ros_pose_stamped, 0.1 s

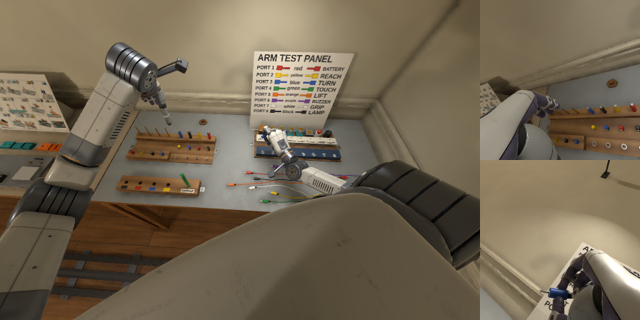R 514 -367 159, 88 -2 -48, 48 4 88, 2, tips 18 34 106, 19 57 107, 7 45 62, -10 42 56, -22 41 51. L 625 -13 356, 0 0 -100, -100 0 0, 96, tips 15 12 123, 21 -106 124, 4 -106 125, -13 -107 122, -28 -104 102. Base. Camera 112 -32 741, 48 -25 -84, -46 -89 0
right_pose: {position: {x: 0.5141, y: -0.3669, z: 0.1593}, orientation: {x: 0.597, y: 0.617, z: 0.348, w: 0.376}}
right_gripper: {position: 0.0023}
right_thumb: {thumb_x: 0.0176, thumb_y: 0.0338, thumb_z: 0.1063}
right_index: {index_x: 0.0188, index_y: 0.0574, index_z: 0.1073}
right_middle: {middle_x: 0.0067, middle_y: 0.0448, middle_z: 0.0625}
right_ring: {ring_x: -0.0100, ring_y: 0.0422, ring_z: 0.0565}
right_little: {little_x: -0.0219, little_y: 0.0414, little_z: 0.0514}
left_pose: {position: {x: 0.6247, y: -0.0129, z: 0.3556}, orientation: {x: 0.707, y: -0.707, z: 0.000, w: 0.000}}
left_gripper: {position: 0.0960}
left_thumb: {thumb_x: 0.0150, thumb_y: 0.0120, thumb_z: 0.1231}
left_index: {index_x: 0.0211, index_y: -0.1056, index_z: 0.1242}
left_middle: {middle_x: 0.0040, middle_y: -0.1062, middle_z: 0.1253}
left_ring: {ring_x: -0.0126, ring_y: -0.1069, ring_z: 0.1215}
left_little: {little_x: -0.0281, little_y: -0.1044, little_z: 0.1022}
base: {forward: 0.0000, left: 0.0000, turn_left: 0.000}

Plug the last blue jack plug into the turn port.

right_pose: {position: {x: 0.5202, y: -0.3939, z: 0.1701}, orientation: {x: 0.538, y: 0.659, z: 0.278, w: 0.446}}
right_gripper: {position: 0.0000}
right_thumb: {thumb_x: 0.0179, thumb_y: 0.0395, thumb_z: 0.1037}
right_index: {index_x: 0.0195, index_y: 0.0522, index_z: 0.1052}
right_middle: {middle_x: 0.0067, middle_y: 0.0448, middle_z: 0.0624}
right_ring: {ring_x: -0.0101, ring_y: 0.0423, ring_z: 0.0562}
right_little: {little_x: -0.0214, little_y: 0.0410, little_z: 0.0518}
left_pose: {position: {x: 0.6249, y: -0.0131, z: 0.3556}, orientation: {x: 0.707, y: -0.707, z: 0.000, w: 0.000}}
base: {forward: 0.0000, left: -0.0001, turn_left: 0.000}
